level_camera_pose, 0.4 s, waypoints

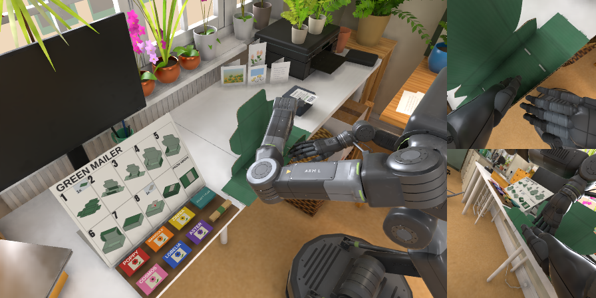R 329 866 801, -34 94 -3, -94 -34 -9, 29, tips 56 104 74, 27 143 97, 5 153 102, -16 143 97, -41 126 81. L 238 807 785, 51 75 -43, 57 -66 -49, 30, tips 55 -104 74, 27 -144 97, 4 -154 101, -18 -145 97, -40 -123 85. Base. Camera 1609, -1 69 72, 100 2 0
R582716450466594497406466491029t500500500i500500500m500500500r500500500l500500500 L560702446551575457557434451030t500500500i500500500m500500500r500500500l500500500 B500500500

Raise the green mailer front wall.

R580716452470595497405470492030t501500500i501500500r495504495l501497504 L561704444555569453552427456015t500500499i500501500m499519517
